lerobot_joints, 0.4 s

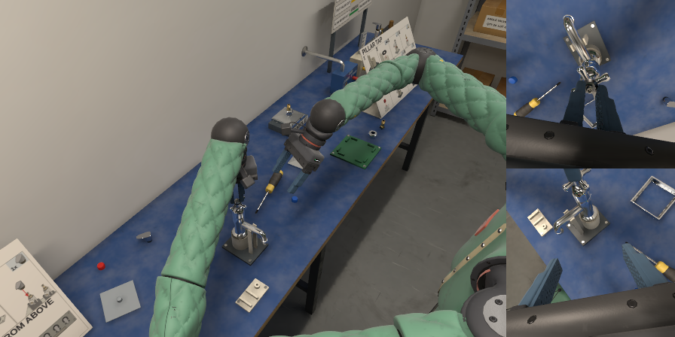R joints 84 44 -81 129 -105 64 -153, 633 7 218, 27 50 -82, 88 -48 -1, 80. L joints 72 40 -62 113 83 -109 -151, 704 134 210, 0 -1 -100, 64 77 -1, 15. Torso joints 645. Base. Camera 232 652 965, 45 -57 -68, -80 -60 -3
{"right_j1.pos": 84.2, "right_j2.pos": 43.6, "right_j3.pos": -81.0, "right_j4.pos": 129.1, "right_j5.pos": -105.4, "right_j6.pos": 64.5, "right_j7.pos": -153.3, "right_grip.pos": 73, "left_j1.pos": 72.4, "left_j2.pos": 39.7, "left_j3.pos": -62.4, "left_j4.pos": 113.5, "left_j5.pos": 83.3, "left_j6.pos": -109.5, "left_j7.pos": -150.6, "left_grip.pos": 13, "t1.pos": 644.9, "forward.pos": 0.0, "left.pos": 0.0, "turn_left.pos": 0.0}

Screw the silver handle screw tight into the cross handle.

{"right_j1.pos": 84.2, "right_j2.pos": 43.6, "right_j3.pos": -81.0, "right_j4.pos": 129.1, "right_j5.pos": -105.4, "right_j6.pos": 64.5, "right_j7.pos": -153.3, "right_grip.pos": 73, "left_j1.pos": 71.5, "left_j2.pos": 39.1, "left_j3.pos": -61.1, "left_j4.pos": 113.4, "left_j5.pos": 82.6, "left_j6.pos": -110.9, "left_j7.pos": -118.5, "left_grip.pos": 13, "t1.pos": 644.9, "forward.pos": 0.0, "left.pos": 0.0, "turn_left.pos": 0.0}
